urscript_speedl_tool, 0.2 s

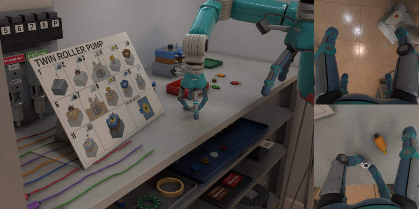R 123 455 1101, 1 100 0, 100 -1 4, 17, tips 0 -16 122, 83 0 118, 0 14 121, -83 0 118. L 273 218 630, 0 100 0, -19 0 98, 126, tips 0 73 123, 73 0 123, 0 -73 123, -73 0 123. Base. Camera 484, 0 37 93, 100 -1 0

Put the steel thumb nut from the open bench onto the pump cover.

speedl(in_tool([-0.092, 0.003, -0.002, 0.04, 0.01, -0.96]), a=5) # right
rq_move(252) # right
set_thumb([0.000, 0.000, 0.000]) # right
set_index([0.000, 0.000, 0.000]) # right
set_middle([0.000, 0.000, 0.000]) # right
set_ring([0.000, 0.000, 0.000]) # right
speedl(in_tool([0.000, 0.000, 0.000, 0.00, 0.00, 0.00]), a=5) # left
rq_move(0) # left
set_thumb([0.000, 0.000, 0.000]) # left
set_index([0.000, 0.000, 0.000]) # left
set_middle([0.000, 0.000, 0.000]) # left
set_ring([0.000, 0.000, 0.000]) # left
set_base([0.000, 0.000, 0.00])
